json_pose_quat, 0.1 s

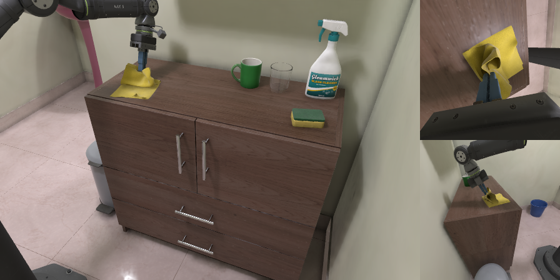R 676 -230 574, -39 -2 -92, -92 0 39, 3. Camera -261 -879 1042, 75 29 -59, 36 -93 0
{"arm": {"position": [0.676, -0.230, 0.574], "rotation": [0.149, 0.694, -0.692, -0.134], "gripper": 0.003}}

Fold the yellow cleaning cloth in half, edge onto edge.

{"arm": {"position": [0.715, -0.228, 0.564], "rotation": [0.122, 0.701, -0.698, -0.084], "gripper": 0.000}}
